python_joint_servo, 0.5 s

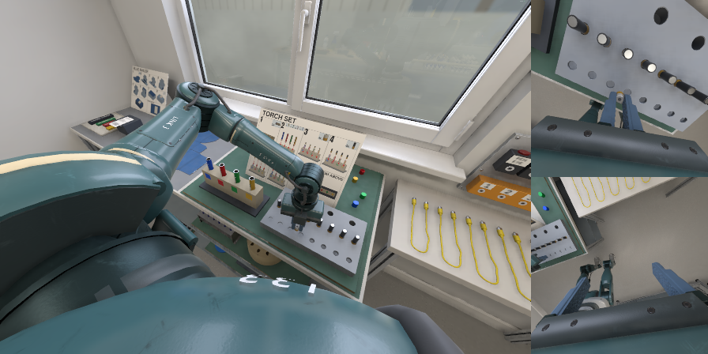R joints -13 131 37 95 -48 102 -153, 381 -337 499, 0 0 -100, 0 -100 0, 110. L joints 91 38 -118 111 -99 64 -84, 391 151 87, -1 0 -100, 36 -93 0, 13. Torso joints 458. Base. Head 38 44. Camera 94 50 590, 57 44 -70, 61 -79 0
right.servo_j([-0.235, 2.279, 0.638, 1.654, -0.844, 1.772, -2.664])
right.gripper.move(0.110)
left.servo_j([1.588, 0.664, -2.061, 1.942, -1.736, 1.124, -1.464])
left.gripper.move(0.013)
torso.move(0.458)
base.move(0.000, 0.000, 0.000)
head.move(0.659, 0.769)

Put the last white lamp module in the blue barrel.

right.servo_j([-0.235, 2.278, 0.638, 1.657, -0.845, 1.769, -2.662])
left.servo_j([1.762, 1.051, -2.120, 2.119, -1.685, 1.201, -1.713])
left.gripper.move(0.009)
torso.move(0.459)
head.move(0.657, 0.768)
